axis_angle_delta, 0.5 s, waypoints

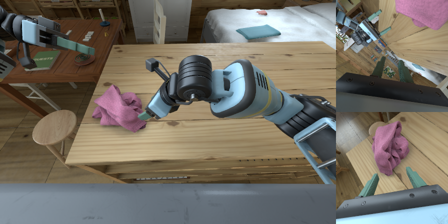R 453 64 933, 26 57 -78, 91 -42 -1, 76. L 570 244 1063, 0 -93 -37, 82 21 -53, 36. Base. Head 0 55. Camera 197 0 1270, 57 0 -82, 0 -100 0

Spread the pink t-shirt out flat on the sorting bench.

right position: -1.2 4.3 -2.2; rotation: -0.51 0.31 -0.80 13.3; gripper: 8.3
left position: -2.3 1.8 2.3; rotation: -0.06 -0.97 -0.22 20.6; gripper: 3.9
base: 0.0 0.0 0.0
